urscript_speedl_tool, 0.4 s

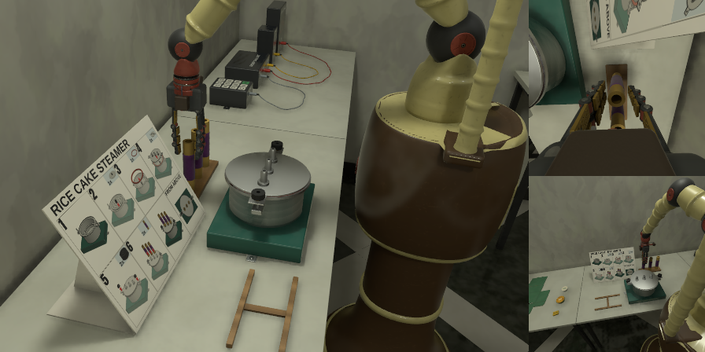R -167 616 1154, 0 100 0, -98 0 19, 46. Base. Camera 760, 3 51 86, 100 -6 0

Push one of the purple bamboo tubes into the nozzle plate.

speedl(in_tool([-0.002, -0.001, 0.000, -0.02, 0.01, 0.00]), a=5)
rq_move(248)
set_base([0.000, 0.000, 0.000])
